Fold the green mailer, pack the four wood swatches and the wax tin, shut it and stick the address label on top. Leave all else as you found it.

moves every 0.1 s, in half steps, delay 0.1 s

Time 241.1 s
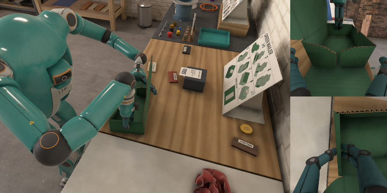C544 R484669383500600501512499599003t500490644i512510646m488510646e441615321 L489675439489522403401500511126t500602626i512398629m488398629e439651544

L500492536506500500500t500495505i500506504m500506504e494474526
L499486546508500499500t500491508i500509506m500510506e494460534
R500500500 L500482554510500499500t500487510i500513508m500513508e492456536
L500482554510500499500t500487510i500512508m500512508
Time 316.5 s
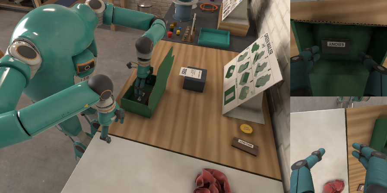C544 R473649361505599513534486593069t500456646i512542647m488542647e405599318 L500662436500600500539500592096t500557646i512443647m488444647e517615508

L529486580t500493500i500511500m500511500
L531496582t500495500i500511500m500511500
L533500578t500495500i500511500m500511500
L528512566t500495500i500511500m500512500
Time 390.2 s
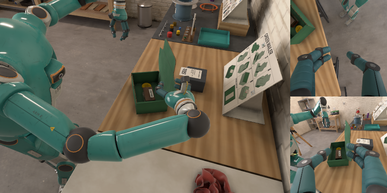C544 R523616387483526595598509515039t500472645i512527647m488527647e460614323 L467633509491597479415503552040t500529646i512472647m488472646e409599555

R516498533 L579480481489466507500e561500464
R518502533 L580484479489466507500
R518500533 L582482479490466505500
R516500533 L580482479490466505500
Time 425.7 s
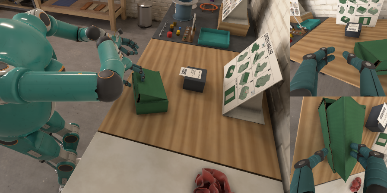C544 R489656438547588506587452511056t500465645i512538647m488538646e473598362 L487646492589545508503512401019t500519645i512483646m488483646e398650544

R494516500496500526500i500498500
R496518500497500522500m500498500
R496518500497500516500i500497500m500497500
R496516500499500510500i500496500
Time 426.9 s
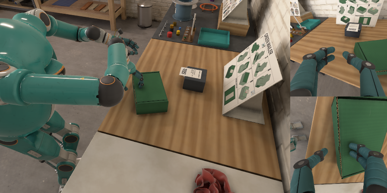C544 R486664438526597503596474511055t500463645i512534646m488536647e473603362 L487646492589545508503513401019t500519645i512483646m488483646e398650544

Ri500499501
hold
R500504500
R500506500m500499500
Ri500499500
R502506500i500501500m500500499
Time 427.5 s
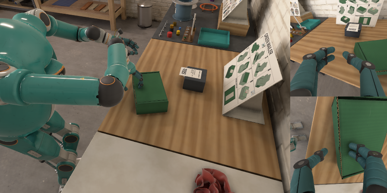C544 R486664438526597503596474511053t500463645i512534647m488534647e473603362 L487646492589545508503513401019t500519645i512483646m488483646e398650544

Rm500501500
hold
hold
R500496498t500501500
R502486498t500503500i500499500m500499500
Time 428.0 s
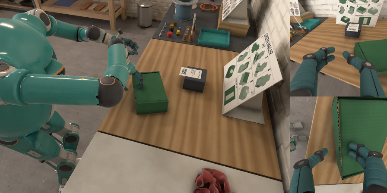C544 R486665438526597503596474511054t500464645i512534647m488534646e473603362 L487646492589545508503513401019t500519645i512483646m488483646e398650544

R502474498t500504500i500497500m500497500
R502470498500500502500t500508499i500492499m500493499 L500500500
R502480498t500503500i500498500m500498500
Rt500498500i500501500m500501500
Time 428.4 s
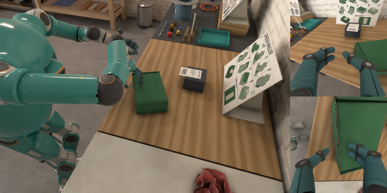C544 R486660438525597503596475511044t500469645i512530646m488531646e473601361 L487646492589545508503513401019t500519645i512483646m488483646e398650544

hold
hold
R506494494498500502500t500501500i500499500m500499500 L504502502506504498500i500499500m500499500
R515488487498500506500t500504500i500497500m500497500e499486490 L510502505512508497500t500501500
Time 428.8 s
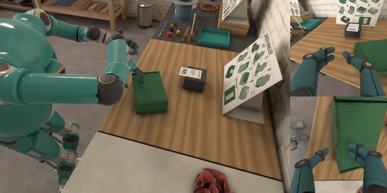C544 R486659438524597503596476512049t500466645i512532647m488532646e473601361 L488646492589545508502513401019t500519645i512483646m488483646e398650544

R521482481499500508500t500506499i500495499m500496499 L518504507518512495500
R524478478499500508500t500502500i500497500m500497500 L522504507522514495500i500499500
R528480472499500510500t500503500i500497500m500497500 L524506508526516496500
R532480470499500510500t500511498i500492499m500491499 L525504510528518494500t500501500i500499500m500499500e497470520
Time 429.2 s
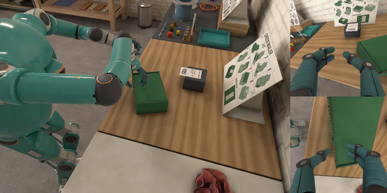C544 R491655433519598502598481512041t500470645i512528646m488529646e473598358 L491646494591541506494527404021t500520645i512482646m488482646e396647546

R534486468499500510500t500504500i500496500m500496500 L526506508528518494500e497470520
R534490468497500510500t500503501i500496501m500496501 L528504506528518494500i500499500
R532492470497500508500t500500501i500499501m500500501 L528506504530520494500
R532494470500500506500t500508498i500493499m500494499 L528508502530520494500t500501500i500499500m500499500
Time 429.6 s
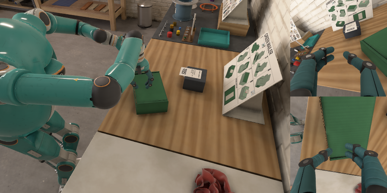C544 R498652426511599501599489512031t500476645i512524647m488524646e472597354 L498647495593536502483548414022t500520645i512481646m488481646e396641550

R532494470500500506500t500501500i500498500m500499500 L530508500528518494500
R532496470500500506500t500508498i500493498m500493498 L532508498528518494500i500499500
R534496470500500506500t500500502i500498501m500498501 L532510496528520494500
R534496470498500506500t500502500i500497500m500497500 L530514494528520494500t500501500i500499500m500499500e516482503
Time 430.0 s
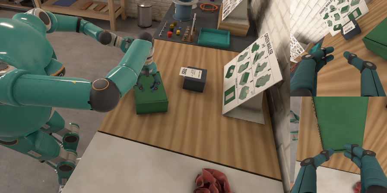C544 R505651420507600501599493512020t500482644i512518646m488519646e472596351 L504649495595531496475567430024t500521645i512480646m488480646e398638551

R534496472498500506500t500510496i500491497m500491497 L531514492528518494500e518484501
R534498472500500506500t500501500i500499500m500498500 L533514490528518494500i500499500
R532498474500500504500t500505499i500496499m500497499 L533514488528518494500
R526502476500500504500t500497503i500501502m500501502 L533518488530518494500
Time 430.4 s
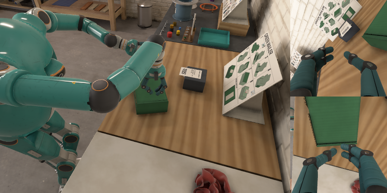C544 R512650413502600501599498512011t500486643i512514645m488514645e471596350 L511652492595528489470581449026t500522645i512479646m488479646e402635551

R521502481t500500501i500499500m500499500 L537518486530520494500
R517500485498500502500t500507497i500493498m500493498 L539518485528520494500t500501500i500499500m500499500
R509500493t500501500i500499500m500499500 L541516483528518494500
R502500498500500500500t500506498i500496499m500496499 L541518483528518494500
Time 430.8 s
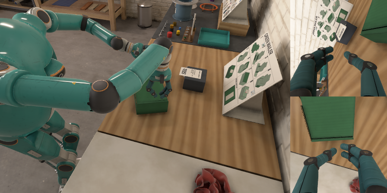C544 R516651410500600500599500512005t500489643i512511645m488512645e471597350 L519656489595527482469591473027t500522645i512478647m488479646e407633549

Rt500497502i500502501m500503501 L546522477528518496500
Rt500496502i500503501m500502501 L550524469526518496500
Rm500503502 L557526460526516494500e557496464
Ri500503501 L559528454524516496500
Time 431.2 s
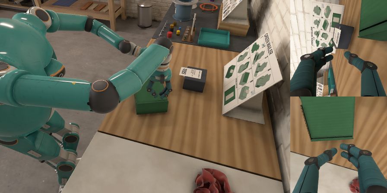C544 R516651410500600500599500512009t500487645i512512646m488513646e471597350 L530660483593527475471596497028t500523645i512478647m488479646e416633544

L555522464516510497500
L545514481
L531510492502502500500
L520506497
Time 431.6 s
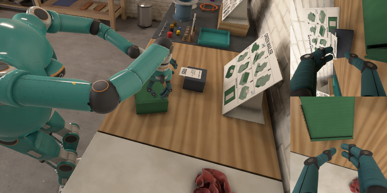C544 R516651409500600500599500512012t500485645i512514646m488514647e472597350 L541665476592528472474596508028t500523645i512478647m488478646e426633535

L510502499
hold
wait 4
L500500502
hold
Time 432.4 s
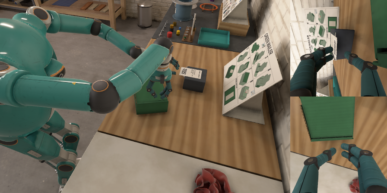C544 R516651410500600500599500512012t500485645i512514646m488514647e472597350 L542665476592528472473596508028t500523645i512478647m488478646e428633533

hold
hold
L514500495t500498500i500501500m500501500
L529498490t500493498i500505499m500505499
L533498488t500498500i500501500m500501500
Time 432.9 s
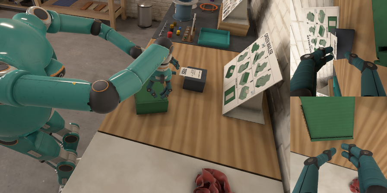C544 R516651410500600500599500512012t500485645i512514646m488514647e472597350 L543665476592528472473596508027t500523645i512478647m488479646e429633533

L527500490t500491497i500507498m500507498
L520500495t500499501i500502501m500502501
L516498497t500498501i500504501m500503501
L510500499t500497499i500503499m500503499
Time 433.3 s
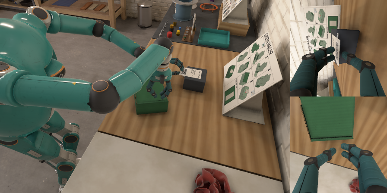C544 R516651410500600500599500512012t500485645i512514646m488514647e472597350 L549665474592528472474596508015t500515644i512483646m488484645e433632528

Lt500485494i500512496m500512496
L500500500t500497499i500504499m500503499
Lt500495499i500506499m500505499
Lt500506503i500496502m500496502
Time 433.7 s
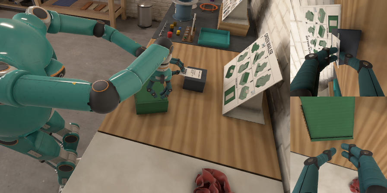C544 R516651410500600500599500512012t500485645i512514646m488514647e472597350 L551665474592528472473596508000t500508642i512490644m488490644e434632527

Lt500498500i500502500m500502500
Lt500492497i500506498m500506498
Lt500502501i500499501m500499501
Lt500506503i500496502
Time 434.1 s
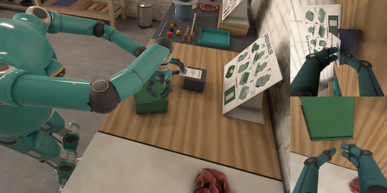C544 R516651410500600500599500512012t500485645i512514646m488514647e472597350 L551665474592528472473596508000t500508643i512491645m488491645e434632527

Lt500508504m500495503
Lt500506503m500498501
Lt500506502i500499500
Lt500506502
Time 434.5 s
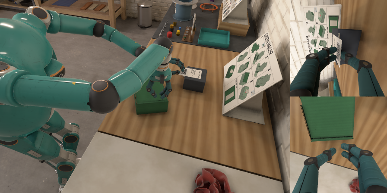C544 R516651410500600500599500512012t500485645i512514646m488514647e471597350 L550665474592528472474596508007t500512645i512487647m488487647e434632527

L504504498
L504506498t500503501i500501500
L504504498t500495498i500503499m500503499
L502502498t500496499i500502500m500501500
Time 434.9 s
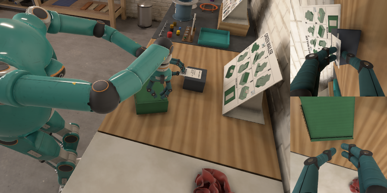C544 R516651410500600500599500512012t500485645i512514646m488514647e472597350 L551666474592528472473596508011t500516646i512488647m488488646e434632527

Lt500495498i500503499m500503499
Lt500492497i500505498m500505498
Lt500498499i500502499m500502499
Lt500491496i500507497m500507497
